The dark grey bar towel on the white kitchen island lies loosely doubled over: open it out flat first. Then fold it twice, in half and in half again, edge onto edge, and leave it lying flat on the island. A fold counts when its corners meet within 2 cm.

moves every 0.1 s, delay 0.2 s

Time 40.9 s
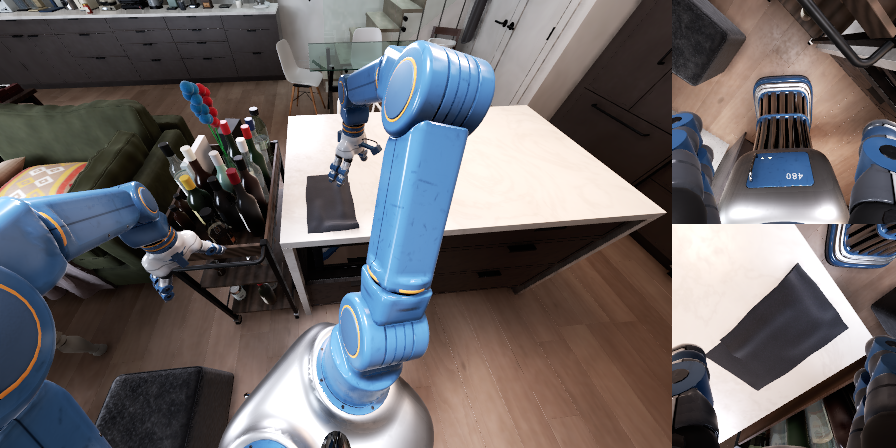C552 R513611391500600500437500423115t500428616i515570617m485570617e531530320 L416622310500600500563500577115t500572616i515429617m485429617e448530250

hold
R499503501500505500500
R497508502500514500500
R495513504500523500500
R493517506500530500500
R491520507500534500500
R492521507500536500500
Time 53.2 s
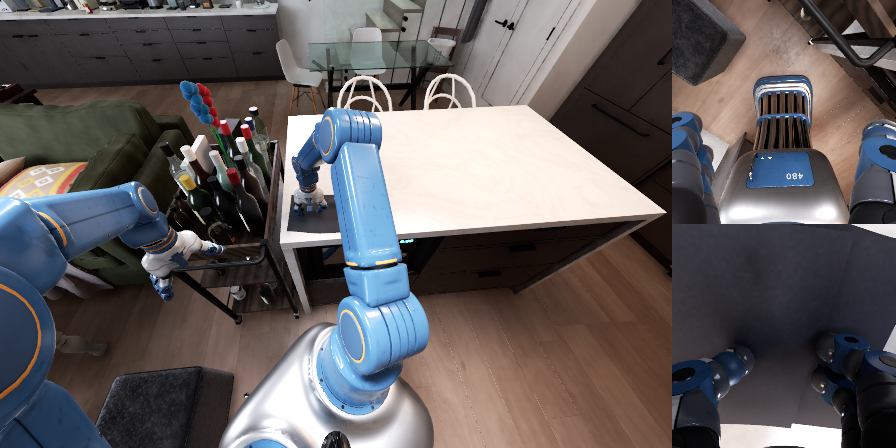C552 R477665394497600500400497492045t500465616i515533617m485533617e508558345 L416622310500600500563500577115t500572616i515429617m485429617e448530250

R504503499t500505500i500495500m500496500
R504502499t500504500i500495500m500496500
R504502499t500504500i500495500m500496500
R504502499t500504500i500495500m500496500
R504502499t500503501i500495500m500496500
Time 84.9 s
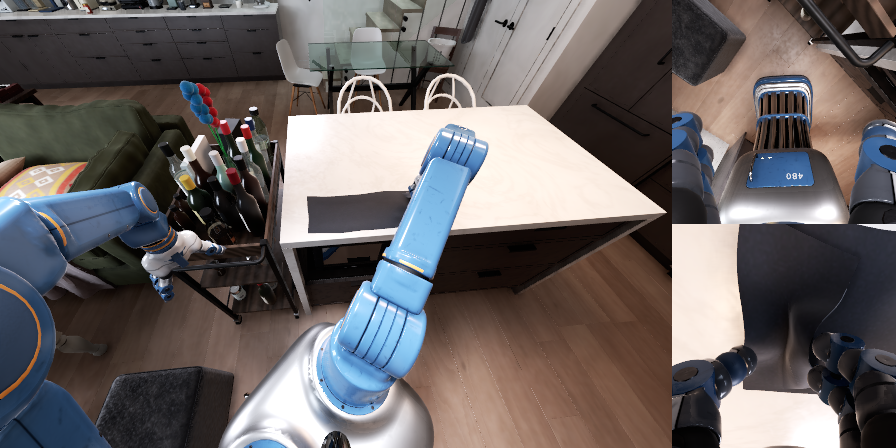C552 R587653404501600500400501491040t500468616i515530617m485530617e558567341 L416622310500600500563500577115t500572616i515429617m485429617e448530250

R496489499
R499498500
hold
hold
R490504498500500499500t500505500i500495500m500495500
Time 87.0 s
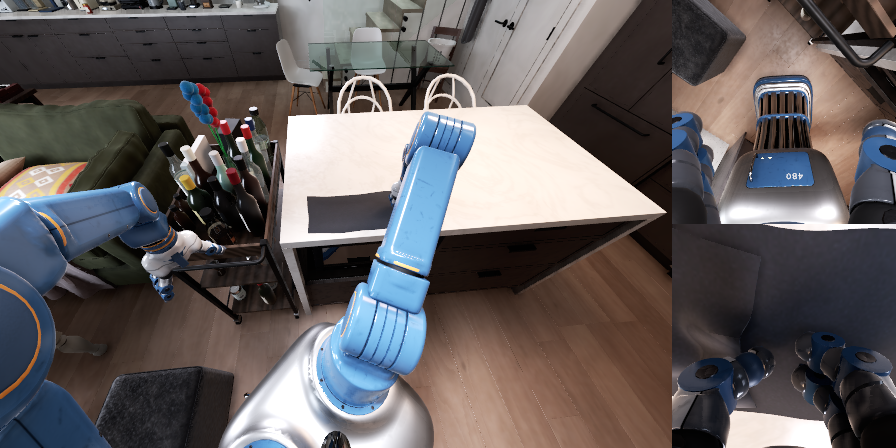C552 R567662400505600500401505491013t500482615i515517617m485517617e549559341 L416622310500600500563500577115t500572616i515429617m485429617e448530250

R501504500
hold
hold
hold
hold
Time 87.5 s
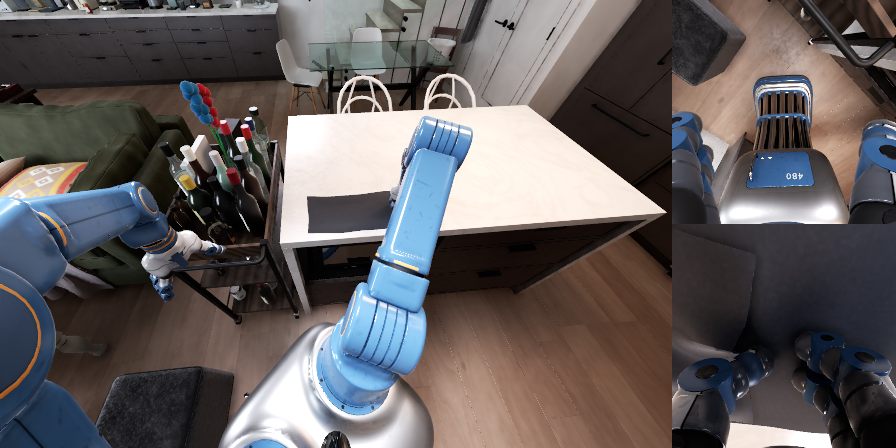C552 R567665400505600500401505491014t500481616i515517617m485517617e549562343 L416622310500600500563500577115t500572616i515429617m485429617e448530250

R500501500
hold
hold
Ri500501501m500501500
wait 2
R502502500t500494500i500508501m500506500
R504502500t500489500i500516500m500511500
R505501500t500484500i500523499m500515500
R505501500t500482500i500530498m500522500
R505501500t500480500i500533497m500528499
R504502500t500479500i500536494m500533497
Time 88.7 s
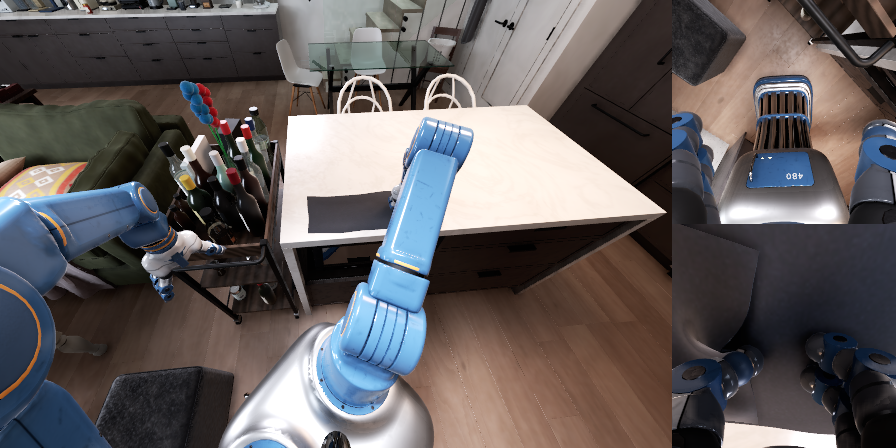C552 R568665401505600500401505491034t500470616i515528616m485526617e550562343 L416622310500600500563500577115t500572616i515429617m485429617e448530250

R504502500t500479500i500536492m500537495
R505502501t500480499i500532491m500536492
R505502501t500479499i500514501m500535489
R504501500t500483499i500504504m500530487
R504500500i500498506m500517493
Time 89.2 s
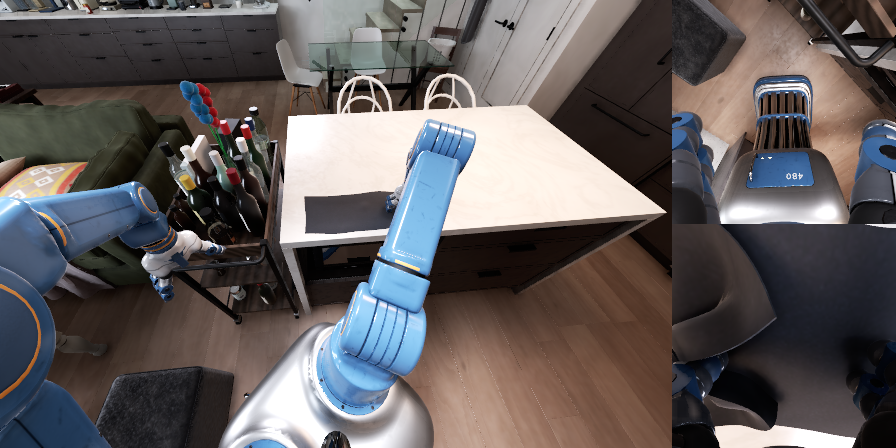C552 R571665401504600500401504491104t500443616i515571611m485567614e551563342 L416622310500600500563500577115t500572616i515429617m485429617e448530250

R505501500t500494499i500494505m500506498
R506502500i500494504m500488510
R506503501t500499500i500493504m500483512
R506503501i500492504m500484510
R506502500i500490505m500489506
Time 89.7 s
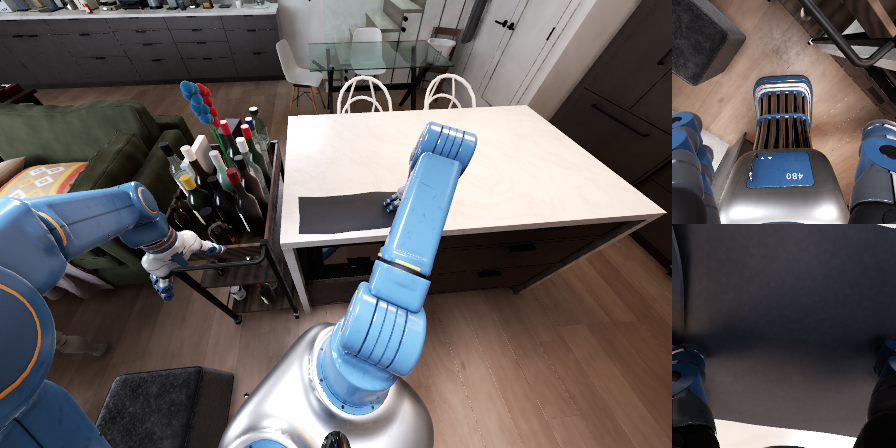C552 R574666401504600500401504491115t500428615i515576614m485584609e553564343 L416622310500600500563500577115t500572616i515429617m485429617e448530250

R507502500i500489506m500493504
R507503500i500489505m500494503
R507503500m500494503
R507503500i500489504m500493503
R506503500i500490504
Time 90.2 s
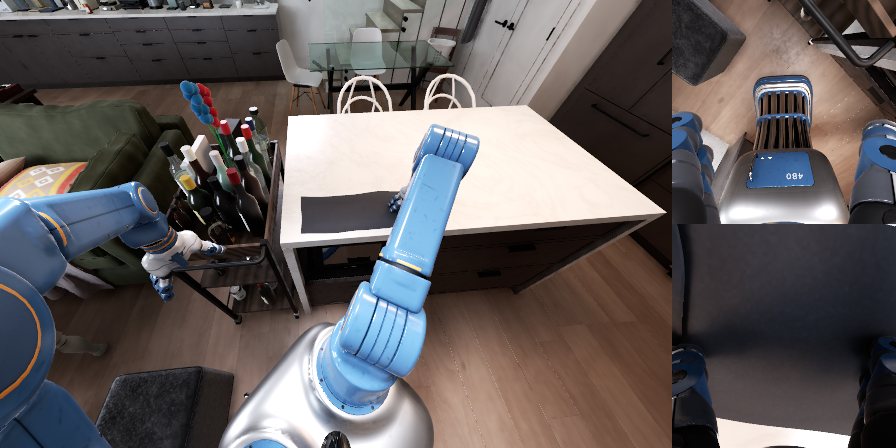C552 R576665402503600500400503491115t500428615i515573616m485574616e554565343 L416622310500600500563500577115t500572616i515429617m485429617e448530250

Rm500494502
R503504500i500492503m500495502
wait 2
Rm500497502
Ri500494502
hold
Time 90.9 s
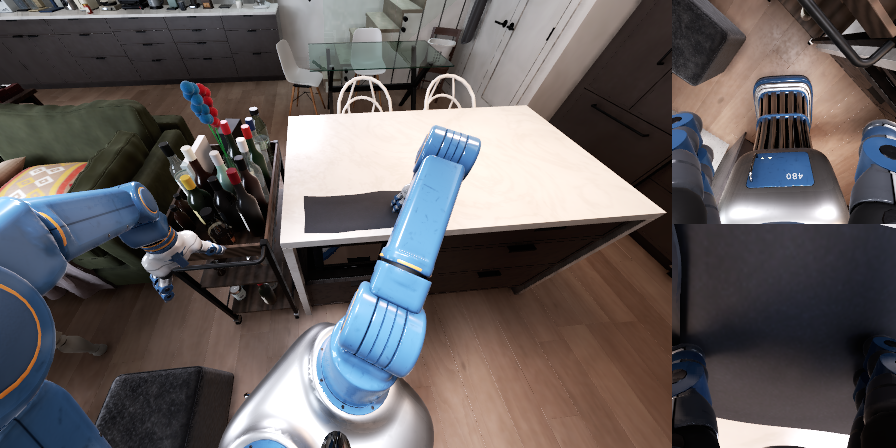C552 R578665402503600500400503491115t500428615i515569618m485570618e555566342 L416622310500600500563500577115t500572616i515429617m485429617e448530250

Rm500497501
Ri500495502
Ri500496502m500498501
R502502500t500503500i500495500m500496500
R504496500500499499500t500510500i500491499m500491499
R507489500500499500500t500512500i500490499m500489499
R509483501t500511500i500491499m500491499
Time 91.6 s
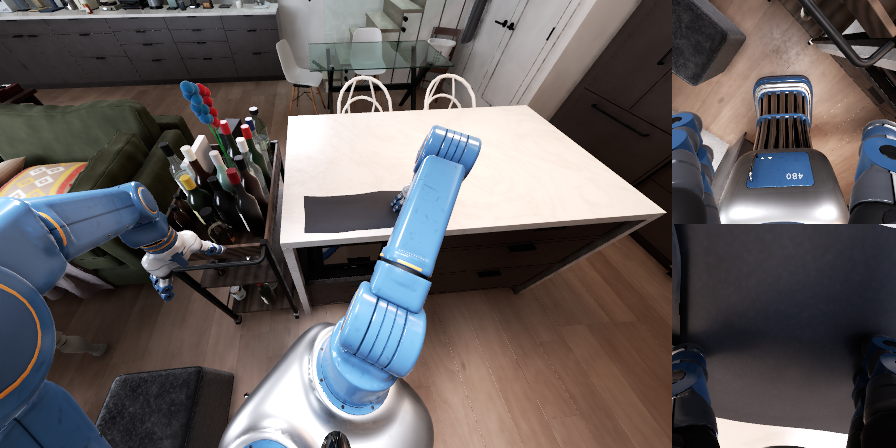C552 R578665402503600500400503491115t500429616i515567618m485568618e555566342 L416622310500600500563500577115t500572616i515429617m485429617e448530250

R511480501500500500500t500511499i500490499m500490499
R514480501t500511500i500489500m500489500
R516480500t500511500i500489500m500488500
R517480498t500512500i500488500m500488500
R517481495t500501500i500499500m500499500
